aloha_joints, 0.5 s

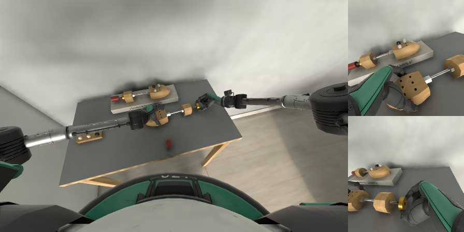R joints 74 37 -127 58 28 35 115, 530 -142 827, -21 75 -62, 97 26 -2, 18, tips 13 25 124, 14 71 125, 6 45 63, -10 43 56, -22 42 51. L joints 46 47 -84 108 8 -56 109, 453 95 827, 11 -35 -93, -95 -31 0, 77, tips 15 0 126, 24 -91 126, 7 -92 125, -10 -43 55, -22 -42 51. Torso joints 347. Base. Head 0 54. Camera 87 0 1392, 55 0 -83, 0 -100 0
[0.806, 0.819, -1.473, 1.880, 0.145, -0.980, 1.910, 0.80, 0.015, 0.000, 0.126, 0.024, -0.091, 0.126, 0.007, -0.092, 0.125, -0.010, -0.043, 0.055, -0.022, -0.042, 0.051, 1.291, 0.640, -2.211, 1.020, 0.486, 0.617, 2.003, 0.18, 0.013, 0.025, 0.124, 0.014, 0.071, 0.125, 0.006, 0.045, 0.063, -0.010, 0.043, 0.056, -0.022, 0.042, 0.051, 0.347, 0.000, 0.000, 0.000, 0.002, 0.951]

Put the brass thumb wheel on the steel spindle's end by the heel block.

[0.804, 0.815, -1.476, 1.872, 0.144, -0.973, 1.909, 0.64, 0.016, -0.041, 0.124, 0.022, -0.068, 0.125, 0.006, -0.072, 0.123, -0.011, -0.044, 0.055, -0.021, -0.041, 0.051, 1.291, 0.642, -2.179, 1.109, 0.496, 0.528, 1.970, 0.03, 0.016, 0.046, 0.118, 0.018, 0.050, 0.119, 0.006, 0.045, 0.063, -0.011, 0.044, 0.055, -0.022, 0.042, 0.052, 0.347, 0.000, 0.000, 0.000, 0.002, 0.950]
